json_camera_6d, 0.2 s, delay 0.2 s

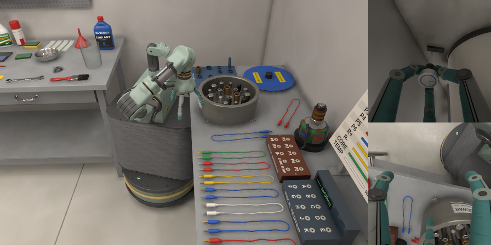R 4 -73 1244, 2 78 63, 27 -61 75, 142, tips 0 -82 147, 71 41 147, -71 41 147. L 8 -54 2548, -37 53 76, 16 84 -51, 15, tips 0 16 145, 14 -9 145, -12 -7 144. Base. Camera 1707, -2 -78 -63
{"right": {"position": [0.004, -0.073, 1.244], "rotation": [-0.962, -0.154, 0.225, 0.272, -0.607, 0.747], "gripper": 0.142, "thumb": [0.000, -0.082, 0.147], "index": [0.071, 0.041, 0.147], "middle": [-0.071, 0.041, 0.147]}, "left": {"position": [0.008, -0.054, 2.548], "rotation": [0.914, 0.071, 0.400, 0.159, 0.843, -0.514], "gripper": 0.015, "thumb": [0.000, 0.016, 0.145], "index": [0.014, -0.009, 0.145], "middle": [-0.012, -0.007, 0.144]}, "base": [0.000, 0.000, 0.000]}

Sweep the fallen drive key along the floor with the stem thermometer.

{"right": {"position": [0.004, -0.073, 1.244], "rotation": [-0.962, -0.153, 0.225, 0.272, -0.608, 0.746], "gripper": 0.142, "thumb": [0.000, -0.082, 0.147], "index": [0.071, 0.041, 0.147], "middle": [-0.071, 0.041, 0.147]}, "left": {"position": [-0.018, -0.047, 2.558], "rotation": [0.914, 0.071, 0.400, 0.160, 0.843, -0.514], "gripper": 0.000, "thumb": [0.000, -0.006, 0.132], "index": [-0.013, 0.009, 0.124], "middle": [0.014, 0.009, 0.124]}, "base": [0.000, 0.000, 0.000]}
